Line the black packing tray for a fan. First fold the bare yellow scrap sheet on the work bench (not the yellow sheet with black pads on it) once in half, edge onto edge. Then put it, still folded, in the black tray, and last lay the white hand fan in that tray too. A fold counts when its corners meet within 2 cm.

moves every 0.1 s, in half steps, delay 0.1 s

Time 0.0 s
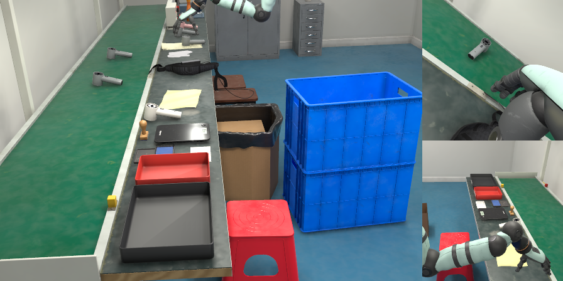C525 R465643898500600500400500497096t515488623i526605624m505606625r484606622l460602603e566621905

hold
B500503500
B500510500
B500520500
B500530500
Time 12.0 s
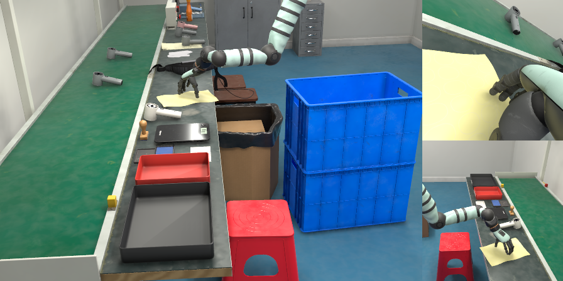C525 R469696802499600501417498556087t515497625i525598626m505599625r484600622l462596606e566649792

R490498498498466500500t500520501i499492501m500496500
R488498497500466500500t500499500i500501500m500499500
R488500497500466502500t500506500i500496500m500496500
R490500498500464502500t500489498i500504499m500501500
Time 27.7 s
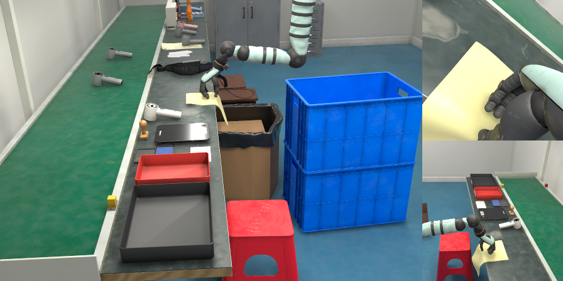C525 R497699801513599500401513500024t515527624i522566625m505566625r487567622l468568609e598657805

R514506501499500504500t501510498i500496499m500498500r501494500l501495500
R514508501501500504500t500501500i500497500m500499500r500499500l500499500
R512506501t500501500i500499500m500500501r500499500l500499500
Rt501510497i499492498m500497499r500499500l500498500
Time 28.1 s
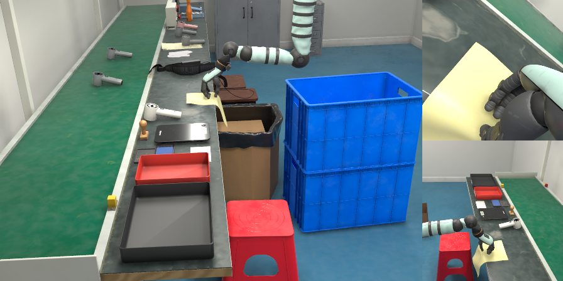C525 R498699801509600500400509500020t515532624i522568626m505565625r488563622l468564609e602657805

Rt502522492i499486496m500494498r500498500
Rt502522492i499486496m500493498r500498500
Rt499488504i500503502m500501501r500502500l500502500
Ri500505502m500503502
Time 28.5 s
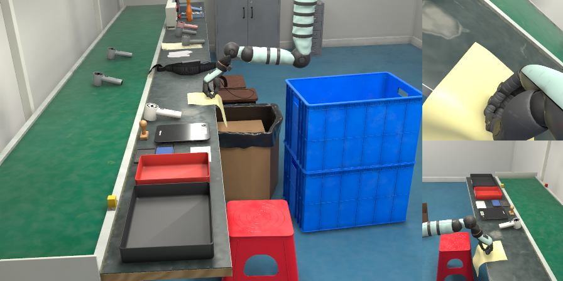C525 R499699801510600500400510500000t516549619i521558623m505559624r488561622l469562609e603657805

Rr500502500
R498502501i500506502m500503501
Rm500503501
Ri501507502
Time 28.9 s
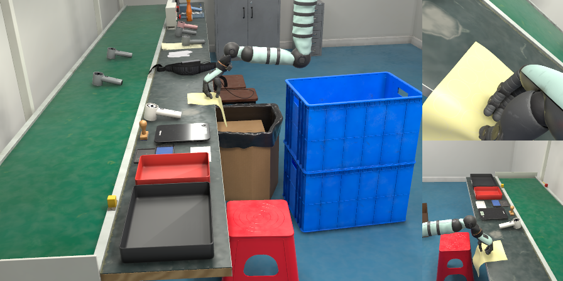C525 R499699801510600500400510500014t515531625i522559624m505561624r488563622l468564609e603657805

Rm500503502
Ri501508502m500503502
Ri501509503m500504502
Ri501509502
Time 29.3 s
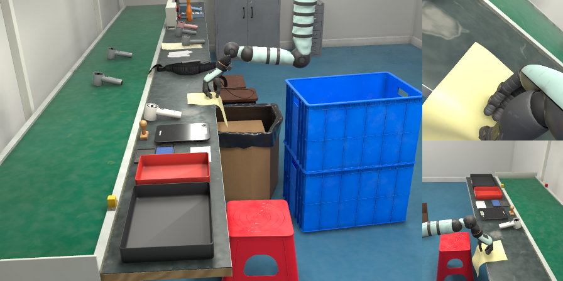C525 R499699801510600500400510500015t515531625i522560625m505561625r488563622l468564609e603657805

hold
R500504500499500506500i501509502m500504501
R502506500499500514500i501509502
R506508501500500525500m500504501
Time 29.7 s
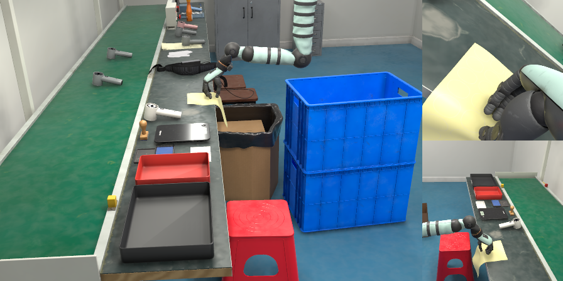C525 R499699801507600500400507500017t515531625i522562625m505563625r488563622l468564609e604657805

R508508502500500533500
R510510502499500537500i501509502
R508510502499500537500
R508510502499500537500i500505501
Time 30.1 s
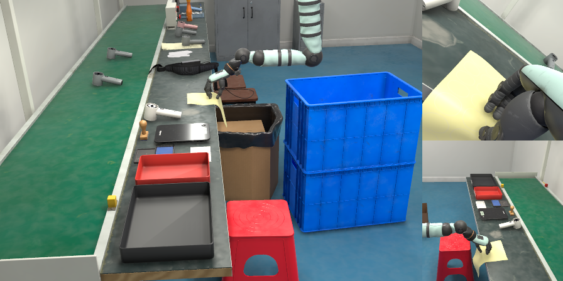C525 R500700801482598500402482500019t515531625i522566626m505564625r488563622l468564609e617656804

R506510501499500537500i500501500
R508510500499500539500i499494499m500502502
R506512499499500539500i499493499
R506512501499500537500
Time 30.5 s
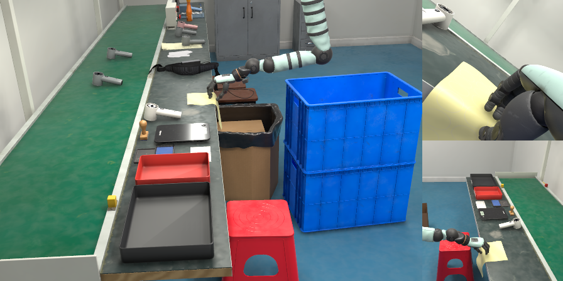C525 R500701801456590500410456499019t515531625i522566626m505564625r488563622l468564609e628654804

R504512501499500537500i500498499
R504512501500502535500m500501501
R504510501499502529500
R502506500499500520500
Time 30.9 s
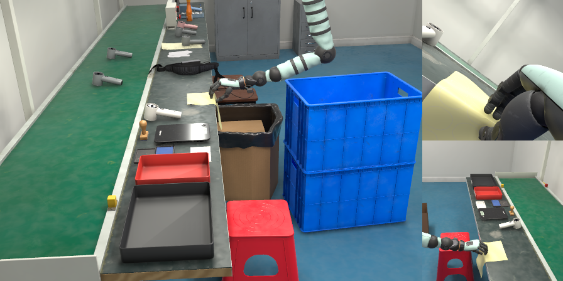C525 R501702801434575500425434500018t515530625i522563625m505564626r488563622l468564609e632652804

R500504500
R500502500m500499500
Ri500499500m500499499
hold
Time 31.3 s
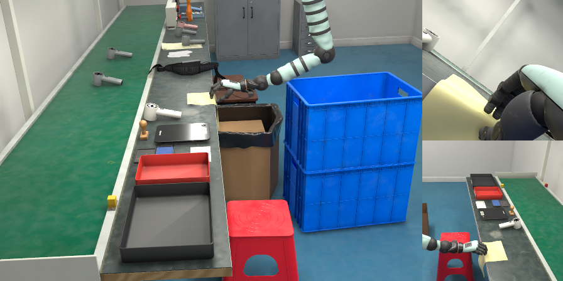C525 R501703801429570500430429500018t515531625i522563625m505565626r488563622l468564609e631652804

Rm500498499
hold
hold
Rm500498499
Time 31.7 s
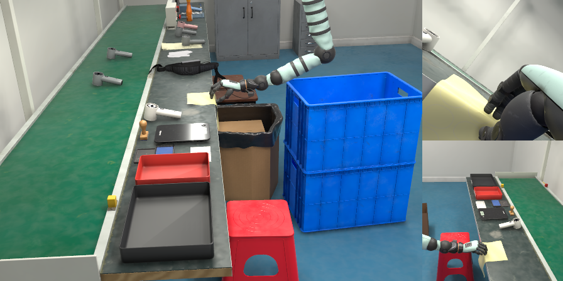C525 R501703801429570500430429500018t515530625i522563625m505564626r488563622l468564609e631652804

hold
hold
Ri500499500m500498499
Rm500497499
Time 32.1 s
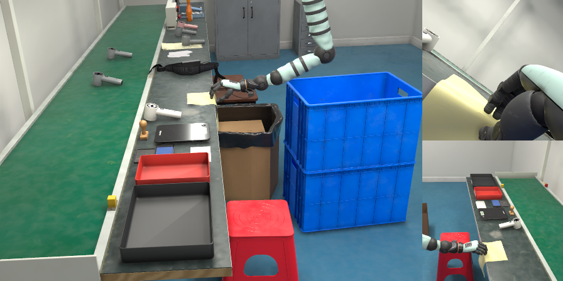C525 R501703801429570500430429500018t515530625i522563625m505564625r488563622l468564609e631652804

R504502501
R510504500
R514504501
R516504502
R512502501i500498499m500496499
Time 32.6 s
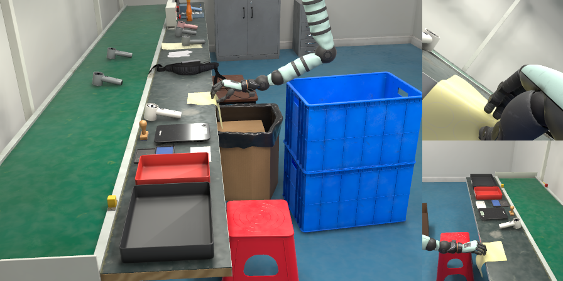C525 R502703801429570500430429500019t515530625i522564626m505565626r488563622l468564609e633652804

Ri500497499m500495499
hold
Rm500495498
Rm500495498
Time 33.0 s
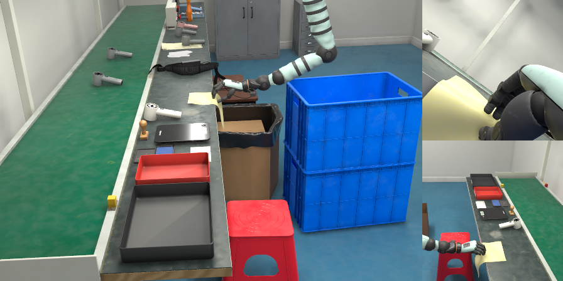C525 R503703801429570500430429500018t515530625i522563625m505564626r488563622l468564609e634652804

hold
Rm500495498
hold
Rt500502500i500498500r500498500l500499500
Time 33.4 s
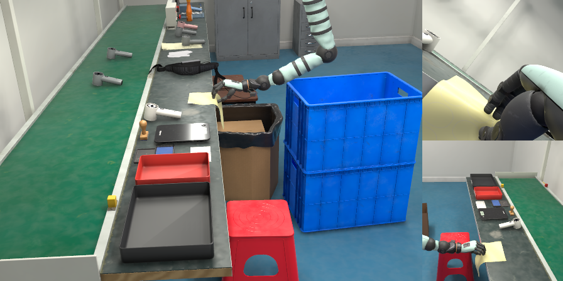C525 R503703801429570500430429500018t515530625i522563625m505564626r488563622l468564609e634652804

R502502500t500506500i500495500m500498499r500495500l501496500
R502498500r500495500l501495500
R500496500t500506500i499494500m500499500r501494500l501495500
R498496500t500506499i499492499r501494500l501495500
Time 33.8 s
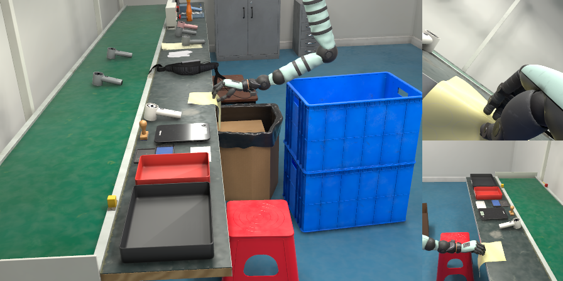C525 R503702801429571500429429500011t515536625i522561626m505562625r488558622l469560609e634652804

R498496500t500506499i499492499r501494500l501495500
R500496500t500506500i499491499r501494500l501495500
Ri499491499r501493499l501495500
Rt500502499i499490498l501494500
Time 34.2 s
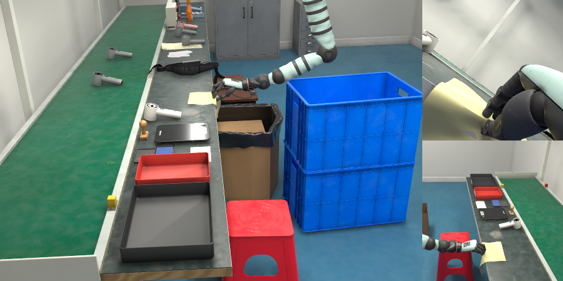C525 R503701801429571500429429500007t515537626i521557627m505562625r489553623l471554610e634652804

Rt501509497i499492497m500498499r500498499l500499500
Rt501514496i499490497m500496499r500498499l500499500
Rt502517495i499491497m500496499
hold
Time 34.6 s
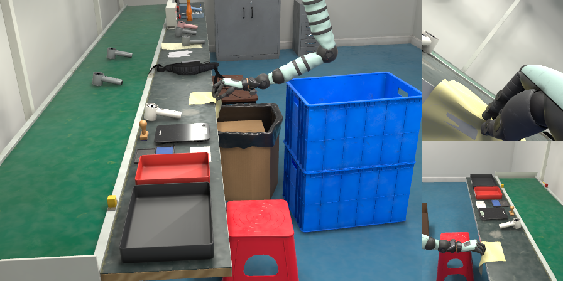C525 R503701801429570500430429500003t514538626i521553626m505559625r489551623l471551610e634652804

Rt502516495i499490497m500498500r500496498
hold
Rt502516495
hold
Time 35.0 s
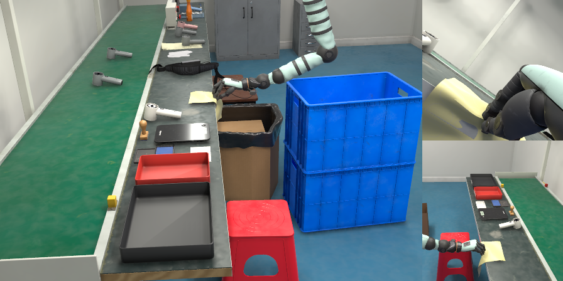C525 R503701801429570500430429500000t515540625i521553626m505557624r489551622l471550610e634652804

Ri499490496
Rt502517494m500499499l500499500
hold
Rm500499500r500497499
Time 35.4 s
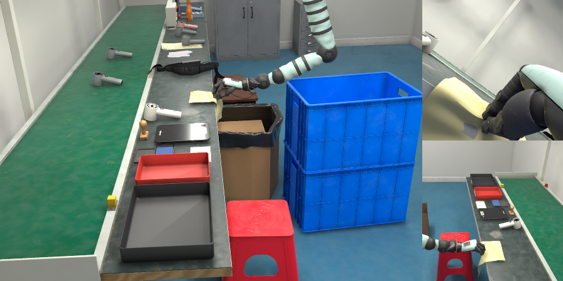C525 R503701801429570500430429500000t515540626i521552626m505556624r489551622l471550610e634652804

R506502501
R512500501
R514496501500500498500
R514492501499498494500
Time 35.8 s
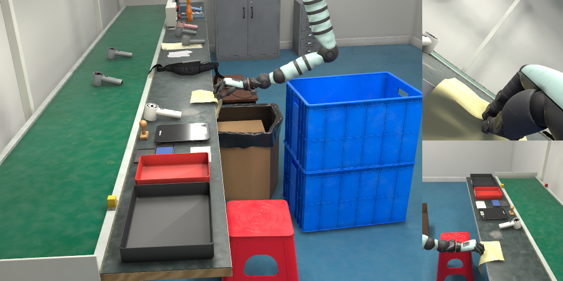C525 R504701801429571500429429500000t515540625i521552626m505556624r489550622l471549610e635651804

R510480500501498488500r500498499
R508468500500498482500
R510466500501496480500
R510468500500496482500
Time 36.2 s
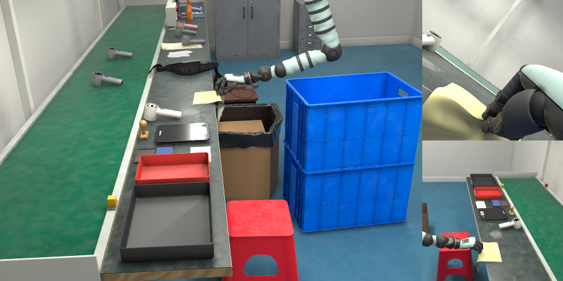C525 R507696801437578499422437498000t514540625i521552626m505556624r489548621l471549610e639650802

R506480499501498488500
R502492500
hold
hold
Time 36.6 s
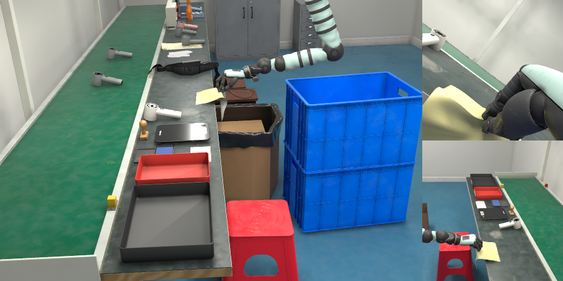C525 R509693801443582499418443497000t514540625i521552626m505556624r489548621l471549610e640649800

hold
hold
hold
R506496499500500492500
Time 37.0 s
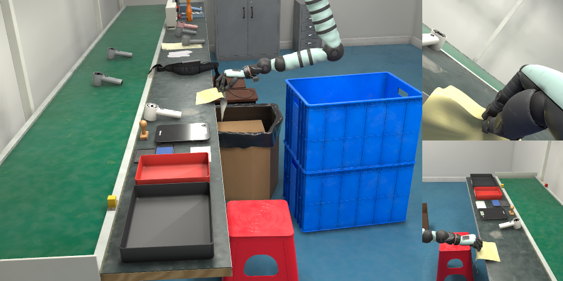C525 R509693801443582498418443497000t514540625i521552626m505556624r489548621l471549610e640649800

R514492501500500482500
R520490501500500473500
R525490500502500467500
R529488501502500466500
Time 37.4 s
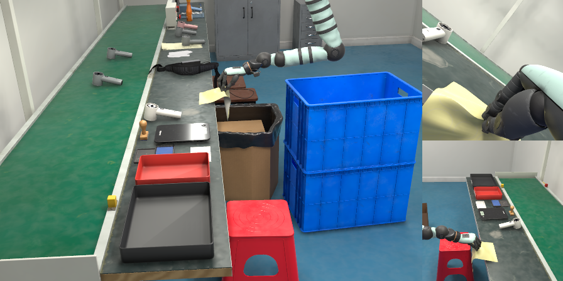C525 R513691802456590499410456497000t514541625i521552626m505556624r489548621l471549610e641649799

R528488503500500465500
R526488502500500467500
R525490500502500467500
R525494500502500466500
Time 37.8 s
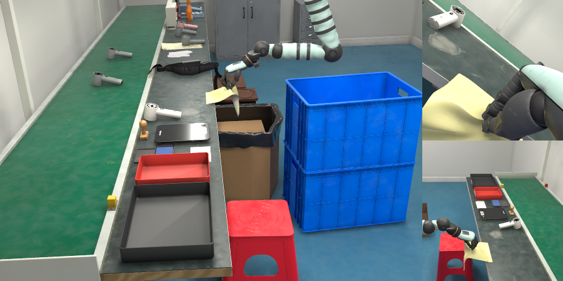C525 R520689802480598499402480497000t514541625i521552626m505555624r489548621l471549610e639650799

R519496498500498465500
R509498498499498471500
R504502501501500480500
R503506503501502486500e451512501
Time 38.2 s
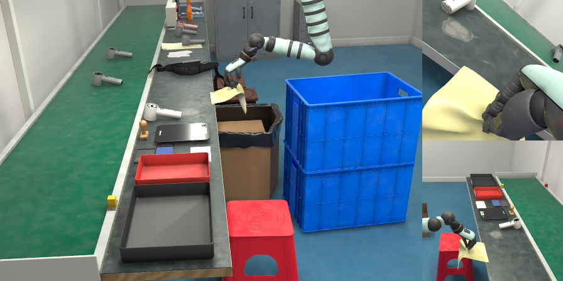C525 R524688802502600500400502496000t514541625i521552626m505555624r489548621l472549610e628653798

R502506499500500492500e452510503
R498504500499500496500e464508506
R500506498
hold
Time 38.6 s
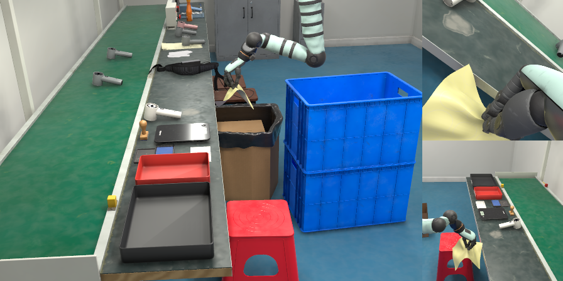C525 R524688802507600500400507497000t514541625i521552626m505555624r489548621l472549610e619655798

hold
hold
hold
hold
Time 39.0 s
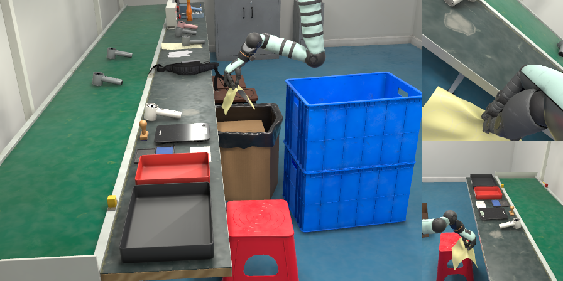C525 R525689802508600500400508497000t514541625i521552626m505555624r489548621l472549610e619655798

hold
hold
hold
R494496490500500502500e516498502
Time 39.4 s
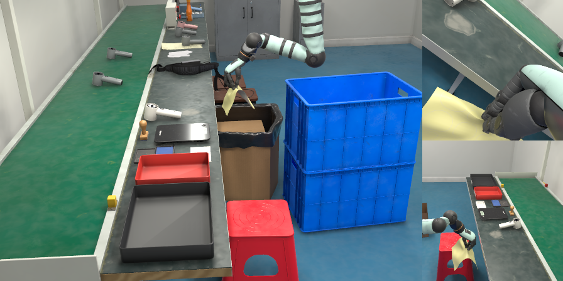C525 R525689802508600500400508497000t514541625i521552626m505555624r489548621l472549610e619655798

R491496488499500504500e535494506
R500498492e545490511
R499498496501500504500e539490517
R495496495503500507500e531494526
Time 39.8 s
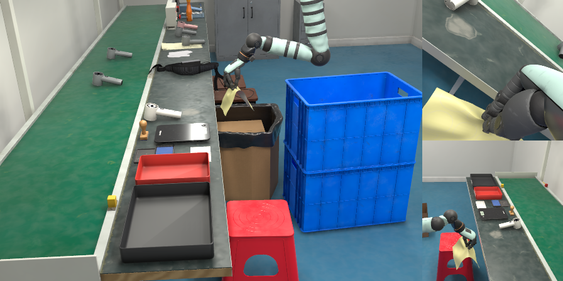C525 R524689800506600499400506497000t514541625i521552626m505555624r489548621l472549610e625654800

R493496496e512498526
R491496496502500500500e491502519
R472496495500500490500e453512509
R455494498501500480500
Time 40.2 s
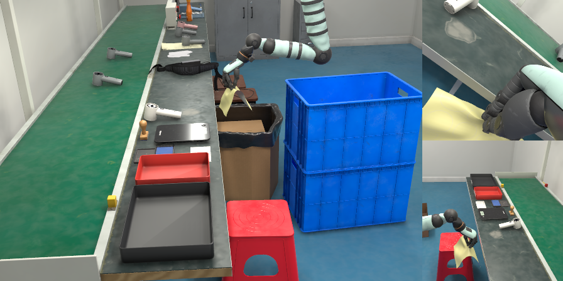C525 R522688798506600500400506496000t514541625i521552626m505555624r489548621l472549610e627654805

R440492500502500474500
R440492500503500472500
R443492499501500471500
R441494498501500469500
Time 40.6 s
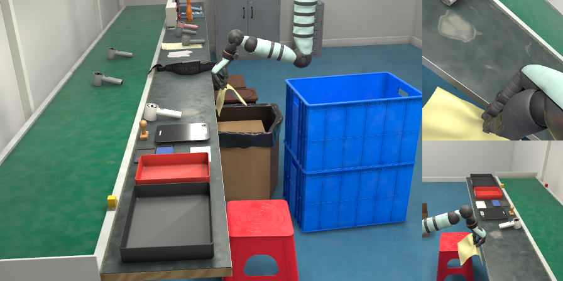C525 R510687798525597501403525497000t514541625i521552626m505555624r489548621l472549610e605657805

R443498497503500472500
R443502499502500476500
R447508500501500480500
R445510497501500480500
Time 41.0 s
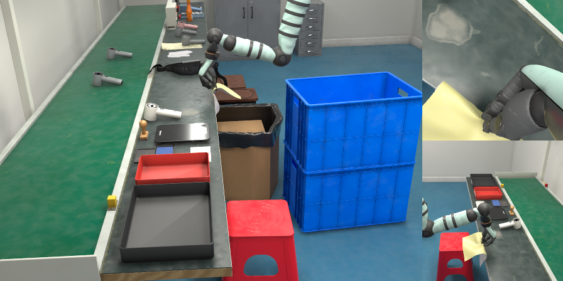C525 R498687797544590502410544497000t514541625i521552626m505555624r489548621l472549610e580654804

R445512497500500482500
R447514498500500484500
R453518499501500488500
R459518499501500494500
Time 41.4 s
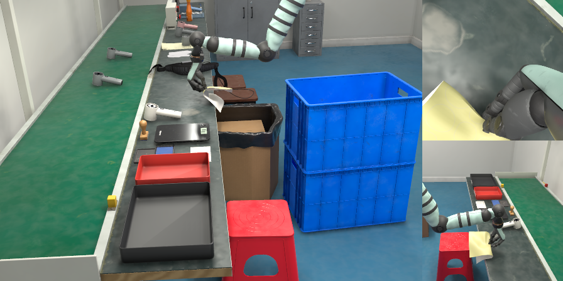C525 R487689797557582502418557497000t513541625i521552626m505555624r489548621l471549610e563648803

R464520498501500496500t503515495
R464520498
R463518499500500498500
R465518500
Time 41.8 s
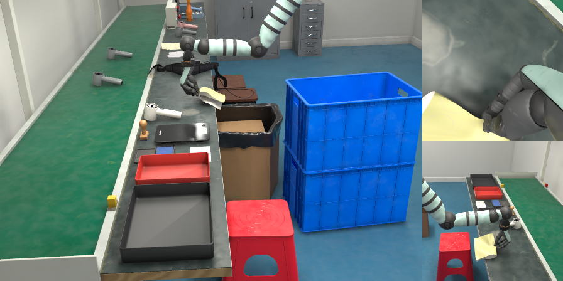C525 R479694797560580503420560497000t513542625i521552626m505555624r489548621l472549610e553642803

R478512499500500498500
hold
R500502500
R502502500500500502500
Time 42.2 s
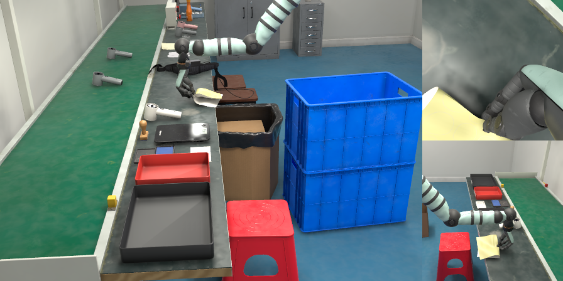C525 R475696797561579503421561497000t513542625i521552626m505556624r489548621l471549610e547639803

hold
hold
hold
hold
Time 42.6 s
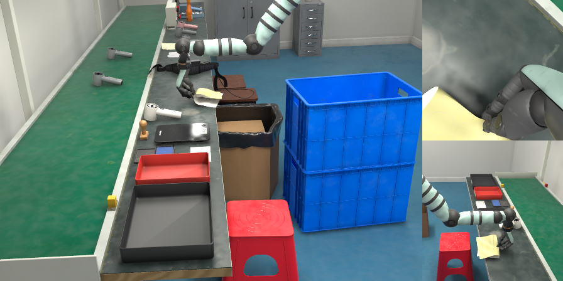C525 R475696797561580503420561497000t513542625i521552626m505556624r489548621l471549610e548639803

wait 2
R498502500
R498504501t502508497i500495498m500503500r500505501l499505500
R498502501t502495499i501507500m500508501r499511501l498510501
R496498499t502486499i501513500m500510501r499514500l497516500
R492492498t502485500i501514499m500508501
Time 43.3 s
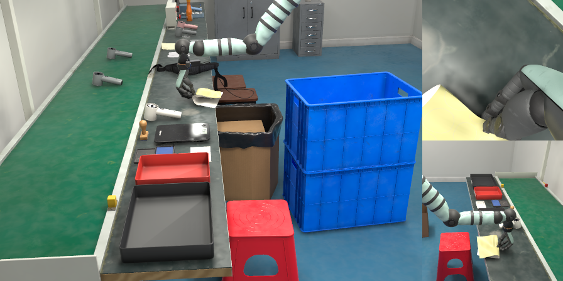C525 R475696797561579503421561497000t513541624i521554627m505559624r489553622l470554610e547639803

R486486499t500489500r499509500l499505499
R487484501499500504500t500496500i500504499l499504500
R490482500500500510500
R496478499499500520500
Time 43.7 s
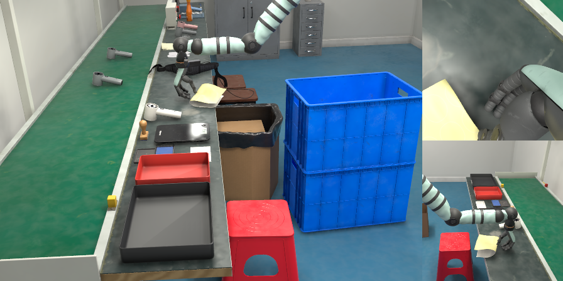C525 R472694797560580502420560497025t515527624i522567625m505567625r488566622l468565610e546638803

R496472501497500528500
R498470500499500531500
R498468500498500533500
R502468500498500533500
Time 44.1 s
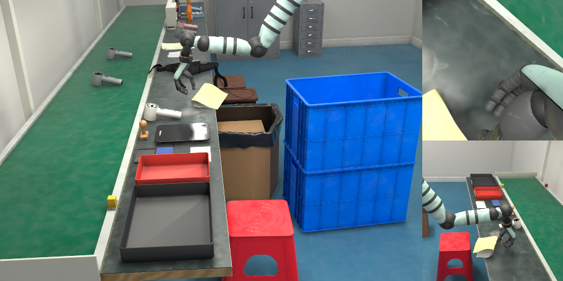C525 R470688796543590502410543497026t515527624i522567625m505567625r487567622l468568610e554643803

R506472499499500531500
R506476499500500527500
R506480499499500520500
hold
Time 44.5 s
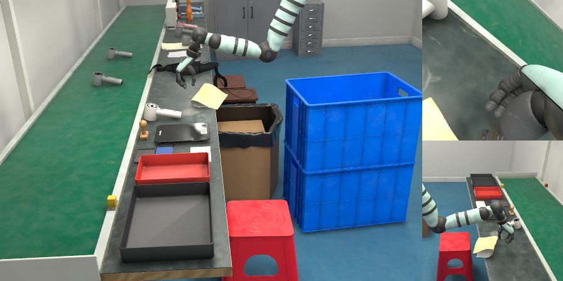C525 R470682797521598501402521496026t515527624i522567625m505567625r487567622l468568610e565649803

R500498500500500502500
hold
hold
hold
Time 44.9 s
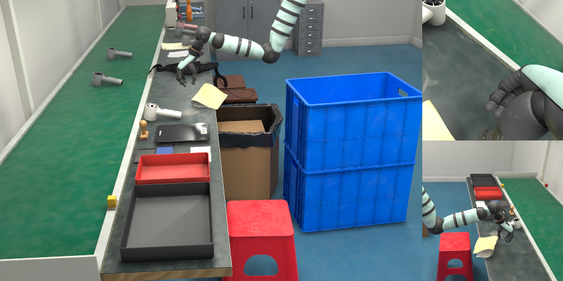C525 R470681797516599501401516496026t515527624i522567625m505567625r487567622l468568610e567650804

hold
R506506499500500510500
R514514501499500520500
R524520502500500527500
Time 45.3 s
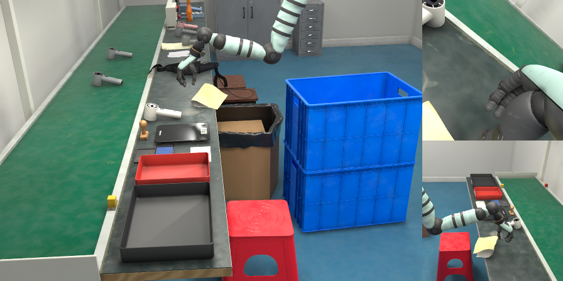C525 R471681796511599501401511496026t515527624i522567625m505567625r487567622l468568610e569651804

R523518497499502531500
R531516491497510520500
R538514488498516508500
R537512484500520502500
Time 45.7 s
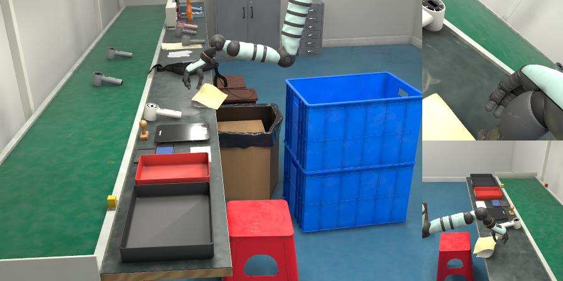C525 R477685795495600499400495501026t515527624i522567625m505567625r487567622l468568610e585655803

R539516484498524500500
R541520483497526497500
R539522483495526495500
R533526483496526493500
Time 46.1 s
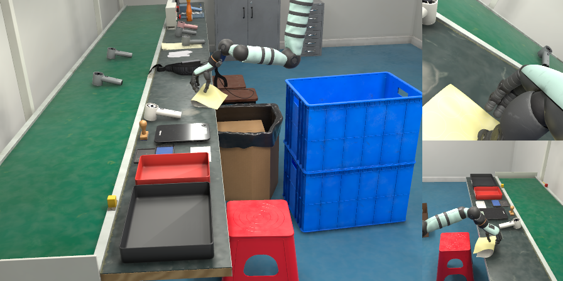C525 R485689792495600498402495519026t515527624i522567625m505567625r487567622l468568610e590656801

R522528487496522491500
R506526493496512493500
R494526501497506493500
R492530506
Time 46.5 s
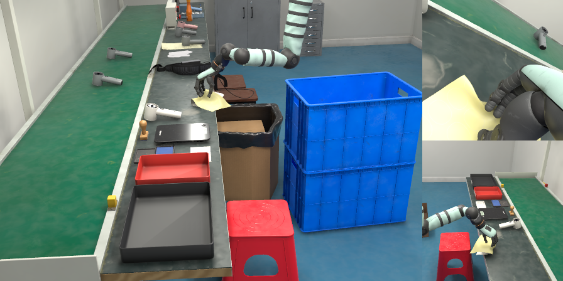C525 R489694789499600495405500532025t515527624i522567625m505567625r487566621l468568610e589656799

R487524503499500498500i500502501
R489522504499496498500r500501500
R486518505500490498500i501508503
R485510505500478498500i501507502r500503501
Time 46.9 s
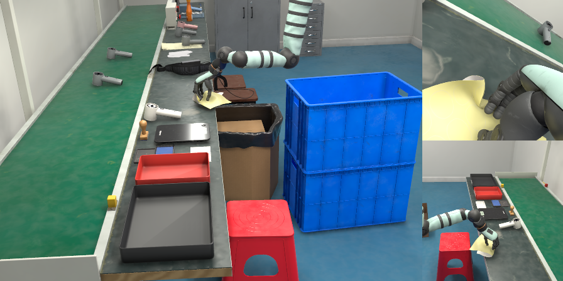C525 R487698790501600495405502531022t515526624i522562624m505564624r488564620l468568610e589656799

R480506506499470498500i501508502m500504501r500505502
R480504506498468500500i501508502r500506502
R481504504498468500500i501509502m500503501
R483504504498468500500t499500500m500500501r500505502
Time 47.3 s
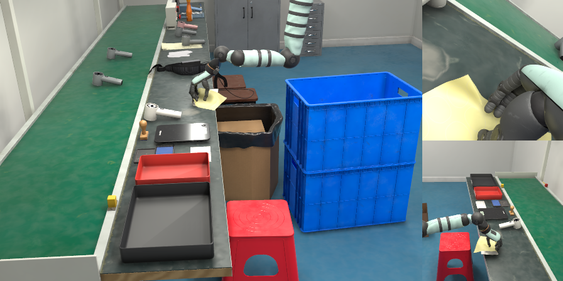C525 R483699792503600495401503510024t515527624i522565625m505568625r488566621l468568610e590656802

R483504504500468500500i501508501r500505502
R485504505500472500500i501508501
R486504505498480500500m500501500
R493504503498488500500i501507502m500501500
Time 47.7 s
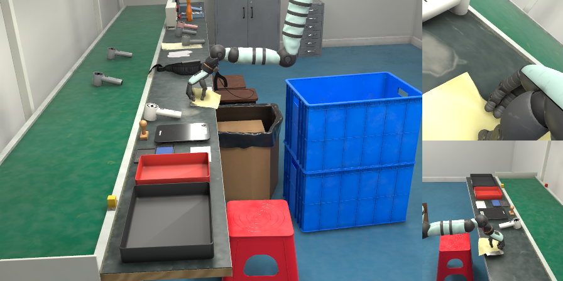C525 R480699793504600497401503489025t515527624i522567625m505566625r487567622l468568610e587655805

Rr500505501
hold
Rr500504500
hold
R498502500i501506500
